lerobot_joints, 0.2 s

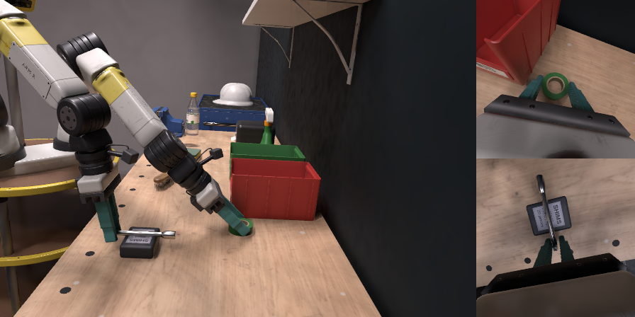R joints -1 42 9 90 -13 43 -29, 687 -64 36, 12 12 -99, 71 -71 0, 19. L joints -30 63 -39 77 -31 33 91, 814 209 20, 41 57 -71, 81 -59 0, 61. Camera 1336 -398 431, -64 71 -29, 73 68 7
{"right_j1.pos": -1.2, "right_j2.pos": 41.6, "right_j3.pos": 8.8, "right_j4.pos": 89.6, "right_j5.pos": -12.8, "right_j6.pos": 43.1, "right_j7.pos": -29.4, "right_grip.pos": 17, "left_j1.pos": -30.0, "left_j2.pos": 62.8, "left_j3.pos": -38.7, "left_j4.pos": 76.7, "left_j5.pos": -30.8, "left_j6.pos": 32.5, "left_j7.pos": 91.4, "left_grip.pos": 55}

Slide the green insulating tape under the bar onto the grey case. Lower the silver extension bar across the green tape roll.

{"right_j1.pos": -1.2, "right_j2.pos": 41.6, "right_j3.pos": 8.8, "right_j4.pos": 89.6, "right_j5.pos": -12.8, "right_j6.pos": 43.1, "right_j7.pos": -29.4, "right_grip.pos": 0, "left_j1.pos": -29.9, "left_j2.pos": 62.8, "left_j3.pos": -38.7, "left_j4.pos": 76.6, "left_j5.pos": -30.8, "left_j6.pos": 32.6, "left_j7.pos": 91.3, "left_grip.pos": 46}
